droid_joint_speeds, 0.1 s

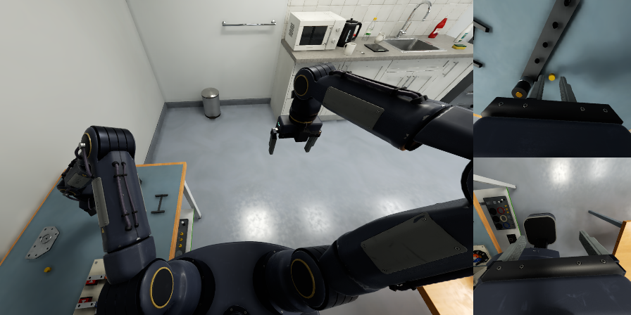R joints -4 7 13 97 -21 83 20, 394 -207 370, 0 0 -100, 0 -100 0, 110. L joints 5 59 -68 91 55 51 123, 381 525 52, 0 0 -100, -43 90 0, 30. Torso joints 587. Base. Camera 49 -6 775, 62 -5 -78, -8 -100 0

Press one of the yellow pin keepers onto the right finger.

[0.00, 0.00, 0.00, 0.00, 0.00, 0.00, 0.00, 0.00, 0.10, 0.09, 0.10, -0.10, 0.05, -0.05, -0.04, 0.73, 0.000, 0.000, 0.000, 0.00]
